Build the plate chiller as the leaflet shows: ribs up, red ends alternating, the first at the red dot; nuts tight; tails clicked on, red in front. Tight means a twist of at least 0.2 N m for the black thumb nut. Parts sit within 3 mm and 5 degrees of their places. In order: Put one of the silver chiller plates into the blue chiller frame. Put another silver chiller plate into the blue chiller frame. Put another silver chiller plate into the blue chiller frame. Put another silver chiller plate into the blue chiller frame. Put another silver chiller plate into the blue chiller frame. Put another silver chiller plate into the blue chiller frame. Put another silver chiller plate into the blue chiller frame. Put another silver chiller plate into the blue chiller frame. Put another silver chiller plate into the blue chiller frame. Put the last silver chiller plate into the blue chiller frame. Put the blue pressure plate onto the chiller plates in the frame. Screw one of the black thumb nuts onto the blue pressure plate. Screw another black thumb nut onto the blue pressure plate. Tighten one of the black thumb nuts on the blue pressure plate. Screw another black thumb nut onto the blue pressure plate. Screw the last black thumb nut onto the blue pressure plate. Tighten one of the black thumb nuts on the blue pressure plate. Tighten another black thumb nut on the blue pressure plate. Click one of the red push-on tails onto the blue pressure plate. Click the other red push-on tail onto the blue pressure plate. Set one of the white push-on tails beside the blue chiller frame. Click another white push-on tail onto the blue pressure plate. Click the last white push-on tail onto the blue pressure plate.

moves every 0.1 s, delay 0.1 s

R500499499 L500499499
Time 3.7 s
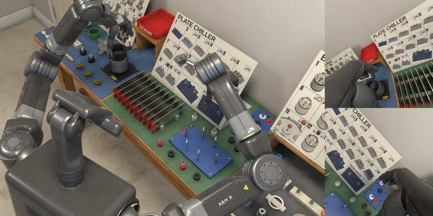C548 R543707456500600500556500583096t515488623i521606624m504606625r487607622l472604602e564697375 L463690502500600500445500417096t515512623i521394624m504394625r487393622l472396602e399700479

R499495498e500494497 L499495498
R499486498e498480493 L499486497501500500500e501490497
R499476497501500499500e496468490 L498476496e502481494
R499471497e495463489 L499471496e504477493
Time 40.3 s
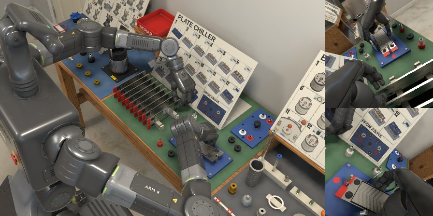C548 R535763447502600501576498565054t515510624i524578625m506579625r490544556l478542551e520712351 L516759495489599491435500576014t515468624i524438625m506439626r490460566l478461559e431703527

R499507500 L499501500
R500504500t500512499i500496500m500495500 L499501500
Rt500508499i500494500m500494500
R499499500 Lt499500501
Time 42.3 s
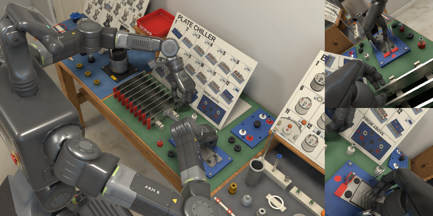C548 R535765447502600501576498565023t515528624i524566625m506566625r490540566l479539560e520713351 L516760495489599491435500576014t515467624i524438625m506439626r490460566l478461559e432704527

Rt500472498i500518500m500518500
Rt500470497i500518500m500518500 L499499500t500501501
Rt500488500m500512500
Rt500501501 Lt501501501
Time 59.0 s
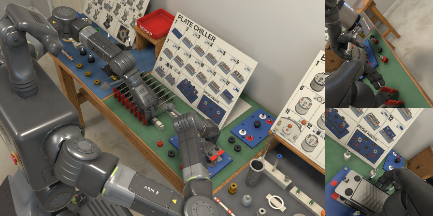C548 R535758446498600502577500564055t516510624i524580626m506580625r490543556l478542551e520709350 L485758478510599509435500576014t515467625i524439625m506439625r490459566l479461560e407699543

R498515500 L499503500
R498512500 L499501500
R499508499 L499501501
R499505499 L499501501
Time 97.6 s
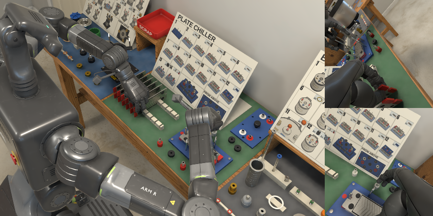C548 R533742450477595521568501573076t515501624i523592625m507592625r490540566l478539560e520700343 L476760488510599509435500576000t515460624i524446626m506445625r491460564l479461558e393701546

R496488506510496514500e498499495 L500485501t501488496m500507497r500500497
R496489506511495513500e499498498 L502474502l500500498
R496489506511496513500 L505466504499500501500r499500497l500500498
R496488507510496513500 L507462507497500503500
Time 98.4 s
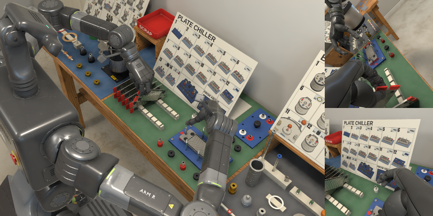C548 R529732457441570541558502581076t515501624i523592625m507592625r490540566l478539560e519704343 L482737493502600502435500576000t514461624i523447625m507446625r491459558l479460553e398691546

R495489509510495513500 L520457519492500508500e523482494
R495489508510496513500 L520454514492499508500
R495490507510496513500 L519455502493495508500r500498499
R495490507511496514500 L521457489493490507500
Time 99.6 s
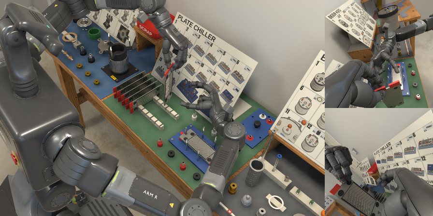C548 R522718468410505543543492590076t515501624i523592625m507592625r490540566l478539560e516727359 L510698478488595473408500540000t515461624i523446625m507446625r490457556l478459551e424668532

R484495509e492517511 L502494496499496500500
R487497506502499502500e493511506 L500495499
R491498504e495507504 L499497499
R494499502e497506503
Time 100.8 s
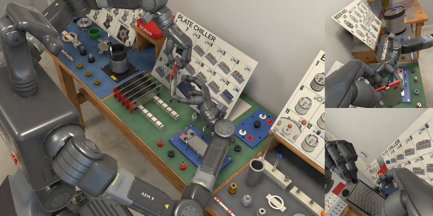C548 R514716472409497541541492591070t515504624i523590625m507590625r490540566l478539560e513733362 L511696476489595471407500536000t515461624i523446625m507446625r490457556l478459551e425667532

R490496502t500505500i500496500m500497500l501500500
R491497502498499500500t500498500i501500500m500499500r500500501l500500501
R494498501
Ri500501500
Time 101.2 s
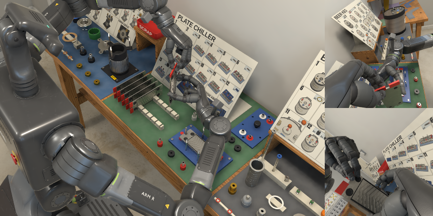C548 R511715473408498540540495592065t515508624i524587625m507588625r490540566l479539560e513732362 L511696476489595471407500536000t515461624i523446625m507446625r490457556l478459551e425667532

hold
hold
R498498501
hold
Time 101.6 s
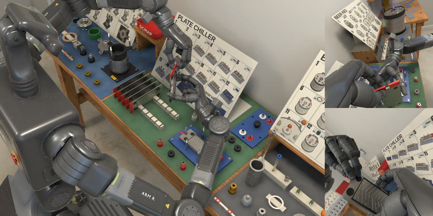C548 R511715473408498540540495592067t515506624i524588625m507588625r490540566l479539560e513732362 L511696476489595471407500536000t515461624i523446625m507446625r490457556l478459551e425667532

hold
R498499500
hold
hold
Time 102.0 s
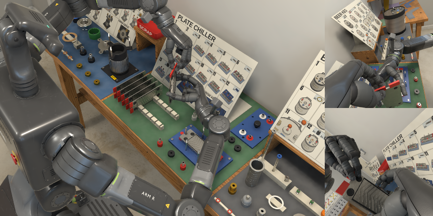C548 R511715473408498540540495592067t515506624i524588625m507588625r490540566l479539560e513732362 L511696476489595471407500536000t515461624i523446625m507446625r490457556l478459551e425667532

Rt500503500i500497500m500497500
Rt500505500i500494500m500495500
hold
Rt500504500i500495500m500495500
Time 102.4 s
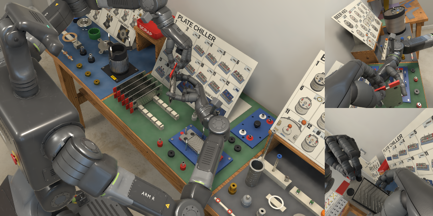C548 R511715473408498540540495592060t515509624i524584625m507584625r490540566l479539560e513732362 L511696476489595471407500536000t515461624i523446625m507446625r490457556l478459551e425667532

Rt500504500i500495500m500495500
Rt500499500i500499500m500495500
Rt500503500i500499500m500499500
Rt500509500i500498500m500498500r500500498l500500498
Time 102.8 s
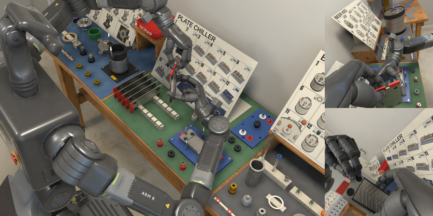C548 R511715473408498540540495592057t515509624i524581625m507581625r490540566l479539560e513732362 L511696476489595471407500536000t515461624i523446625m507446625r490457556l478459551e425667532

Rt500513499i500495500m500497499r500500497l501500497
hold
Rt501511499i499493500m500494499r500500497l501501497
Rr500500497
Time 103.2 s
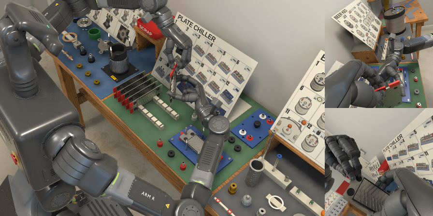C548 R511715473408498540540495592055t515512624i524581625m507582625r490540563l479539557e513732362 L511696476489595471407500536000t515461624i523446625m507446625r490457556l478459551e425667532

Rl500500498
Rr500500497l500500498
hold
Ri500494499r500501497l500501498
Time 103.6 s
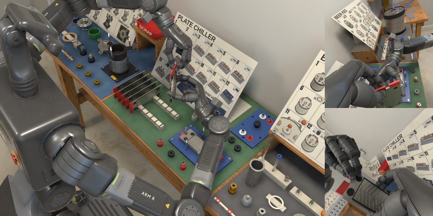C548 R511715473408498540540495592055t515511624i523581626m507581625r490540560l479540554e513732362 L511696476489595471407500536000t515461624i523446625m507446625r490457556l478459551e425667532

hold
Rt500509499i500496499m500496499l500500499 Lm499507497
Rt500503500i500499500m500499500r500500501
Rt500499500i500501500m500501500r500499501l500499501
Rt500499500m500501500
Rt500498500i500502500m500502500
Rt500498500i500503500m500503500
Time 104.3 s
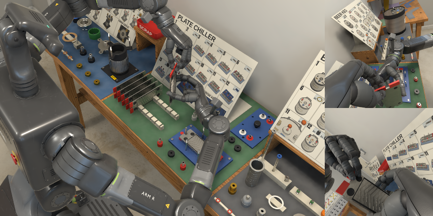C548 R511715473408498540540495592058t515509624i524582625m507583625r491540559l478540553e513732362 L511696476489595471407500536000t515461624i523446625m507446625r490457556l478459551e425667532

Rt500497500
Rt500499500i500502500m500503500r500500502l501500502
R498499500m500501500r500500503l501500504
Ri500501500r500500503
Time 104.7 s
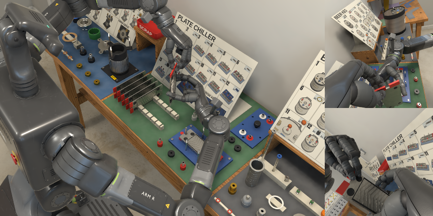C548 R511715473408498540540495592063t515507624i524585625m507586625r491540560l479539555e513732362 L511696476489595471407500536000t515461624i523446625m507446625r490457556l478459551e425667532

R497499500l500500504
Rr500500502l500500502
Rr500500502l500500502
hold
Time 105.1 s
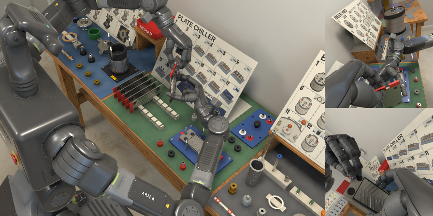C548 R510715473408498540540495592063t515508624i524586625m507586625r491540564l479539559e513732362 L511696476489595471407500536000t515461624i523446625m507446625r490457556l478459551e425667532

Rr500500502
R499499500
hold
Rr499501501
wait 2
Rt500505500i500495500m499495500
hold
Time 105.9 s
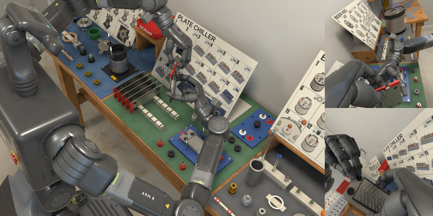C548 R510715473408498540540495592063t515508624i524586625m507586625r490540566l479540559e513732362 L511696476489595471407500536000t515461624i523446625m507446625r490457556l478459551e425667532

Rt500505500i500495500m500495500
Rt500501500i500499500m500499500
Rt500505500i500498500m500498499r500500499
Rt500510500i499496500m500496499r500500497l500500497
Rt501512499i499495500m500495499
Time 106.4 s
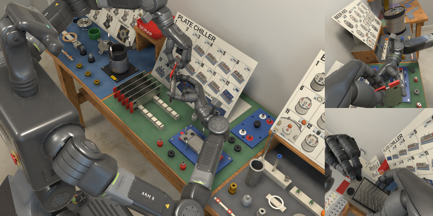C548 R510715473408498540540495592057t515510624i524582625m506582625r490540565l479540559e513732362 L511696476489595471407500536000t515461624i523446625m507446625r490457556l478459551e425667532

Ri499494500m500494499r500500497l501500497
Rt501511499r500500497l501501498
Rl501501498
Rr500500497l500500498
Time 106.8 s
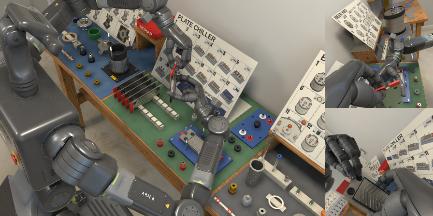C548 R510715473408498540540495592055t515512624i523581626m506581625r490540562l479540556e513732362 L511696476489595471407500536000t515461624i523446625m507446625r490457556l478459551e425667532

Rl500500498
Rr500501497l500500498
hold
Rr500501498l500501498
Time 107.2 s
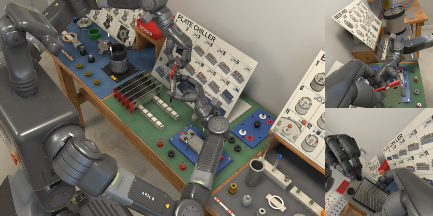C548 R510715473408498540540495592055t515512624i523581626m506581625r490541558l478541553e513732362 L511696476489595471407500536000t515461624i523446625m507446625r490457556l478459551e425667532

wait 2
Rt500511499i500494499r500501499l500501499 L498496500t501493498i500502499m499503498
L498491500t501500500i500501500m500501500
L499483501t500501500i500499500m500499500
R499499500499500499500r500501499 L499478501t500502500i500498500m500498500
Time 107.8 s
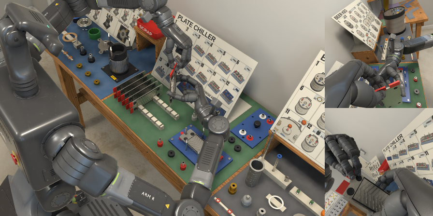C548 R510715473408498540540495592055t514512624i524581625m506581625r490542556l478542551e513732362 L511694476489595471407500536001t515462625i524445626m507446626r490457556l478459551e425666531

R501501497497501496500 L499478500t500502500i500497500
R503502494495503493500 L498481500t500506500i500494500m500493500r500501502l500501502
R505505491492504489500t503511499i500495500 L495488506501502500500i500495500r500502506l500502505
R507507490490504486500 L491495515502505499500i500496500r500501504
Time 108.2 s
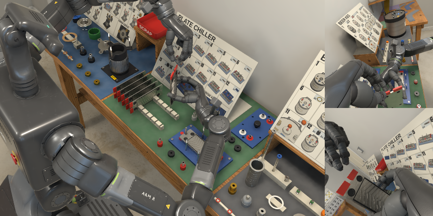C548 R512717471409506542542497591055t513511624i524581625m506581625r490543556l478542551e515728358 L511686477489595471407500536009t515465624i524442625m507441625r490458557l478459552e425663530

R508508489489505485500 L487500526502508498500r500503504
R508508490489505485500e504486490 L484501533502509498500r500502504l501501503e487507511
R508508489488505484500e507475485 L482500536503510498500e487505510
R507508489488505484500e508469484 L482501535503511498500l501501502e488506509
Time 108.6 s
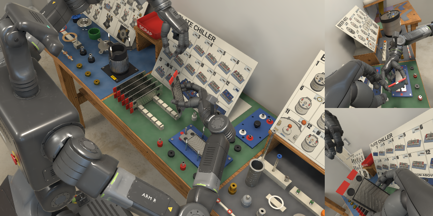C548 R516722467416531545548502588055t515512624i524581625m506581625r490543556l478542551e517720352 L506686488488596475411501546014t515468624i524439625m507438625r490461563l478461557e420666534

R508508488489505484500e506472486 L483506533503511498500r500500502l500500502
R506509490489505485500e503481490 L484512531503510498500
R507508490488505485500 L487521528503509498500r500499501
R507507490488505485500 L491528524503509499500r500499501
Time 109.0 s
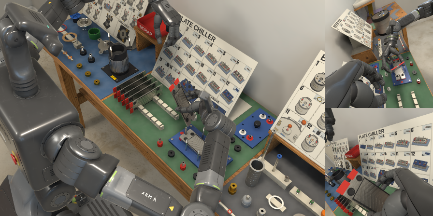C548 R520727463429556543555505583055t515512624i524581625m506581625r490543556l478542551e519710346 L500690502488598482419502559014t515468624i524439625m507438625r490461565l478462559e415671538

R507508490488505484500 L495534518502507499500
R507509490489504484500 L498536513502505499500
R506509489489504485500 L499537510502504499500e499518503
R506509489488505485500 L499538509501504499500e497517503
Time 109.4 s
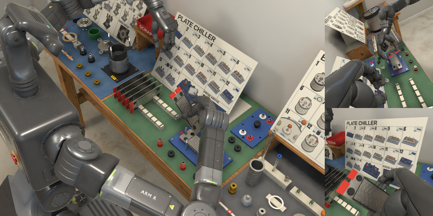C548 R524732458447576536562506579055t515512624i524581625m506581625r490543556l478542551e519705344 L499704509488598486425501567014t515468624i524439625m507438625r490460566l478461559e414679540

R507509489488505484500 L499538509501504499500
R507510491488505484500 L498537510501504499500
R507509491489505485500 L499537510501504499500
R506509491489505485500 L499539509502504499500
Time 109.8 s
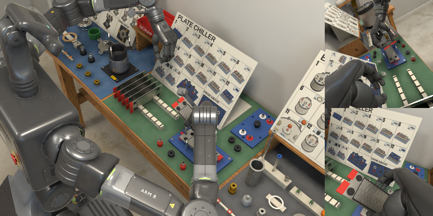C548 R528738453468591525569504573055t515512624i524581625m506581625r490543556l478542551e520703345 L499720513489599488430501571014t515468624i524439625m507438625r490460566l478461559e413687541

R506510490488504485500 L499538507502504499500
R506510491488504485500 L499537506501503499500e501517498
R506511492489504486500 L499537505501503499500e501515498
R505511493491504487500 L498535504e501515498
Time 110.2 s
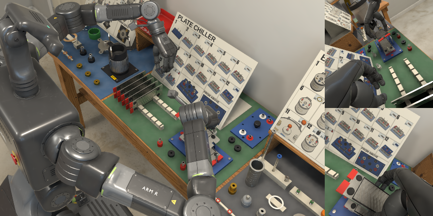C548 R532743449489599511574501568055t515512624i524581625m506581625r490543556l478542551e521703348 L499737516489599490433500574014t515468624i524439625m507438625r490460566l478461559e413694540

R504515494493503490500 L498531503e501515498
R503517497495502493500 L499524502e501512498
R500517498497501496500 L499517500
R498514498 L499510500500501499500
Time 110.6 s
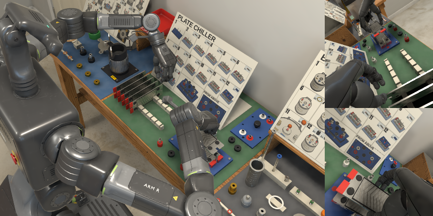C548 R534750447502600502576497565055t516512624i524581625m506581625r490543556l478542551e522706351 L499749517489599491434500575014t515468624i524439625m507438625r490460566l478461559e414699540

R498508499 L499504500
R499504499 L499502500500500500500
hold
hold
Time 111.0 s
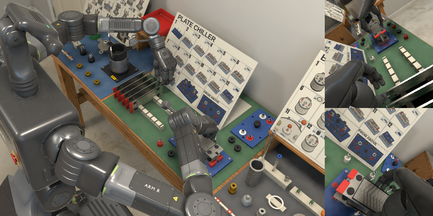C548 R534754446503600501576497565055t516512624i524581625m506581625r490543556l478542551e521707350 L499752517489599491435500576014t515468624i524439625m507438625r490460566l478461559e414700539

hold
R499498500
hold
R499498500499500499500 L499500499
R500498499498500499500 L499502499
R501499499498500499500 L500504498
